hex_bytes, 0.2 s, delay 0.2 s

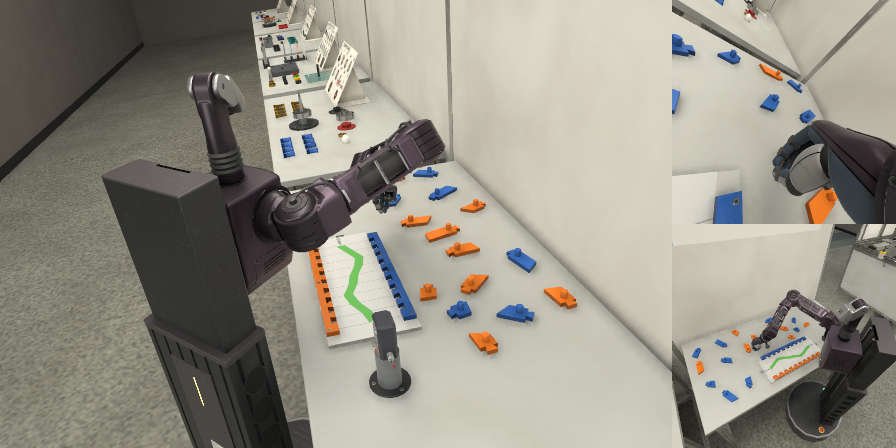R 42 699 1348, 0 100 0, 52 0 85, 0, tips 13 36 102, 19 46 104, 5 43 104, -8 35 48, -18 32 46. Base. Camera 773, -6 47 88, 99 13 0

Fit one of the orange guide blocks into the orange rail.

7FA7797FD805802632FFF800800800800800800800800800800800800800800800800800800
